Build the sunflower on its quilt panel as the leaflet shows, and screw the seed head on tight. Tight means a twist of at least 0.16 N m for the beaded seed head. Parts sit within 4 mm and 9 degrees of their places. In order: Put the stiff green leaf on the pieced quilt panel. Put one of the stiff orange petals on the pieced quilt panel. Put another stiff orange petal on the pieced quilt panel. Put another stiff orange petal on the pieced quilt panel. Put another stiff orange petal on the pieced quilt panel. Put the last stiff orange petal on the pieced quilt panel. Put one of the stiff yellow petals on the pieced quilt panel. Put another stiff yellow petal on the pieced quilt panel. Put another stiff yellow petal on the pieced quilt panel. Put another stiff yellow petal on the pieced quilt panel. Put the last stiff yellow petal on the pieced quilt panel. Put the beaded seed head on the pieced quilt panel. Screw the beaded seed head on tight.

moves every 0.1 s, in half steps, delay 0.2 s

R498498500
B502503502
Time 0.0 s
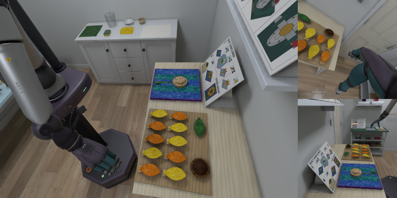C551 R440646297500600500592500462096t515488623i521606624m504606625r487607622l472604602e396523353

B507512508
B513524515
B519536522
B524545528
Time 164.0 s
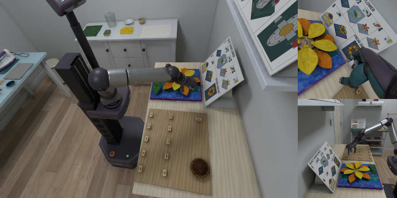C551 R539688408502600502594497535038t515511625i515584626m506544574r490540566l479539560e432613371

R495500330498550501500
R494502328498550501500
R493502327498550501500e500506491
R492500328499550503500e505512485
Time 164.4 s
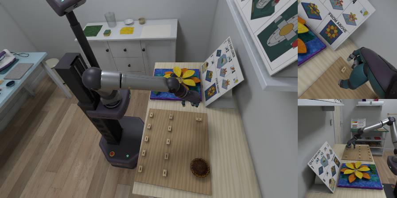C551 R539687379502600501600498507043t515507624i515587625m506544574r490540566l479539560e426611371

R493500327499550503500e515516482
R497500329499550503500e526520481
R500498330498550501500e533524477
R496496332498550501500e536530475
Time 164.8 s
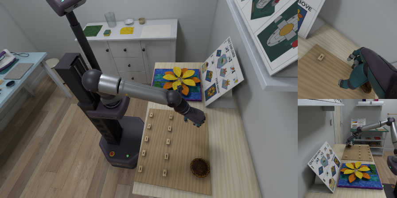C551 R539688350501600500597499478043t515507624i515587625m506544574r490540566l479539560e427613369

R494500336498550501500
R495506342498548501500
R496520364498542501500
R498534395498532501500
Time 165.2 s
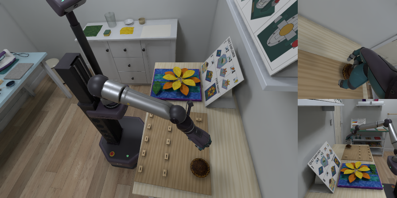C551 R538688321500600500587500451043t515507624i515587625m506544574r490540566l479539560e432618364

R499550434498520501500
R499558466
R499550487
R498534497
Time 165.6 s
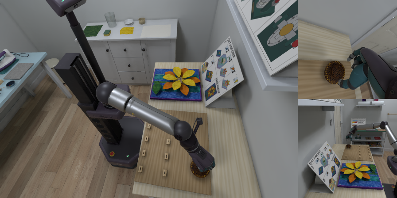C551 R538693301499600501575501434043t515507624i515587625m506544574r490540566l479539560e440625360

R498516501
hold
hold
hold
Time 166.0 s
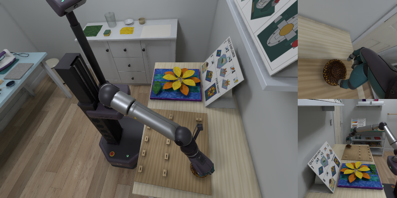C551 R538700299499600500574501433043t515507624i515587625m506544574r490540566l479539560e441627358

hold
hold
hold
R498498505
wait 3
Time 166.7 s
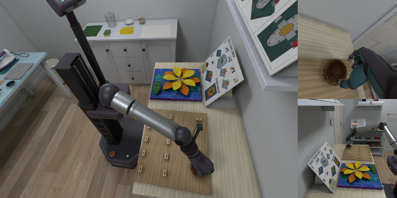C551 R538700300499600500574501433043t515507624i515587625m506544574r490540566l479539560e441627358

R500510509501502497500
R503524514
R503534514e504506495
R500534509
